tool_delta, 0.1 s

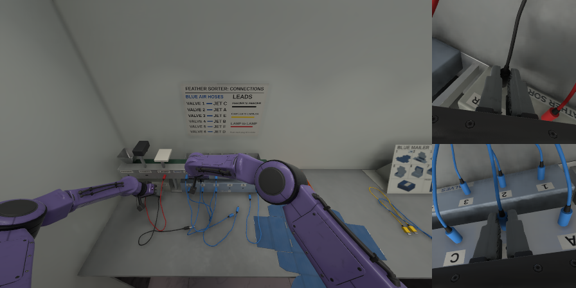R -78 611 482, 1 93 38, -100 0 2, 13. L -324 728 468, 36 86 36, -92 39 0, 12. Base. Head 0 38. Camera 787, 0 62 79, 100 0 0

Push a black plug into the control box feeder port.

R500500500500500500487 L496500501500500500488 B500500500 E500500
